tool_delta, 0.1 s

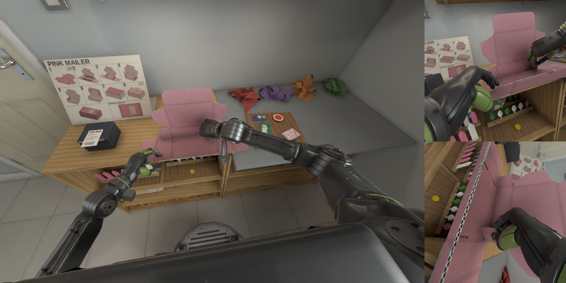R -5 500 439, 15 78 61, -97 -1 24, 0, tips 13 44 121, 20 57 124, 2 54 122, -10 43 56, -22 42 51. L -222 507 295, 51 70 50, 12 52 -84, 33, tips 15 -23 125, 24 -71 126, 6 -71 126, -10 -40 66, -21 -39 60. Base. Head -8 52. Camera 542, 0 79 62, 100 0 0

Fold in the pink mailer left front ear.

R506499507501502500500t508532481i500483492m503486492r500500500l500500500 L500500500500500500486t501492499i500506500m500505499r500500500l500500500 B500500500
